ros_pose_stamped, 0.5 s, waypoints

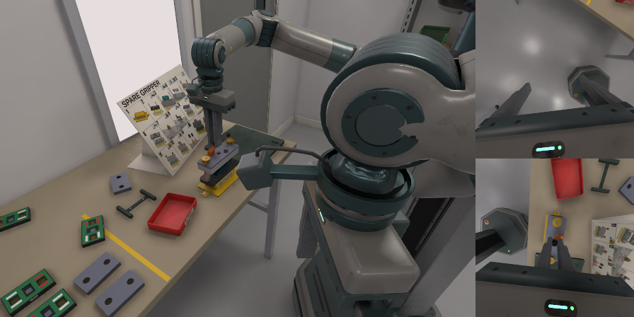R 618 -105 171, 0 0 -100, 81 -58 0, 14. L 462 429 276, 0 0 -100, 0 -100 0, 128. Base. Camera 563 588 604, -2 -81 -59, -100 3 -1
right_pose: {position: {x: 0.6182, y: -0.1054, z: 0.1709}, orientation: {x: -0.889, y: -0.458, z: 0.002, w: 0.000}}
right_gripper: {position: 0.0139}
left_pose: {position: {x: 0.4622, y: 0.4293, z: 0.2758}, orientation: {x: 1.000, y: 0.001, z: -0.001, w: 0.001}}
left_gripper: {position: 0.1280}
base: {forward: 0.0000, left: 0.0000, turn_left: 0.000}

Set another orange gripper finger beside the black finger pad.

right_pose: {position: {x: 0.6167, y: -0.1096, z: 0.1896}, orientation: {x: -0.889, y: -0.457, z: 0.001, w: -0.003}}
right_gripper: {position: 0.0000}
left_pose: {position: {x: 0.4621, y: 0.4287, z: 0.2761}, orientation: {x: 1.000, y: 0.001, z: 0.000, w: 0.000}}
base: {forward: -0.0001, left: -0.0001, turn_left: 0.000}
